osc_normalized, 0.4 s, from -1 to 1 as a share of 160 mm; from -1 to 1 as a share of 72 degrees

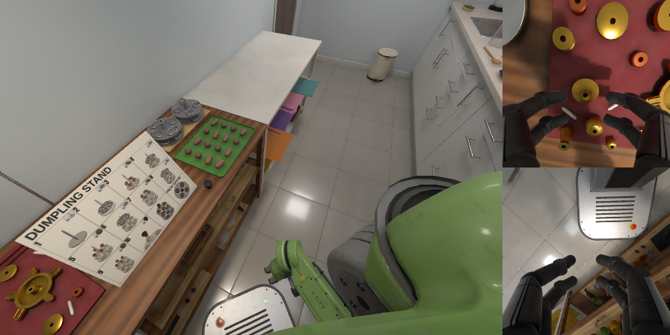R 191 -176 705, 0 0 -100, 0 100 0, 29, tips 18 -23 147, 18 23 146, -18 23 146, -18 -23 147. L 247 685 871, 0 0 -100, 79 -61 0, 50, tips 18 33 132, 18 -33 132, -18 -33 132, -18 33 132. Base. Head -21 52. Camera 100 -25 1534, 57 -22 -79, -35 -94 0

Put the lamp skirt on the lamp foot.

[0.000, 0.000, 0.000, 0.000, 0.000, 0.000, 0.53, 0.000, 0.000, 0.000, 0.000, 0.000, 0.000, 0.000, 0.000, 0.000, 0.000, 0.000, 0.000, -0.005, 0.006, -0.225, 0.004, -0.003, 0.000, 0.20, 0.000, 0.000, 0.000, 0.000, 0.000, 0.000, 0.000, 0.000, 0.000, 0.000, 0.000, 0.000, 0.000, 0.000, 0.000, 0.000, 0.000]
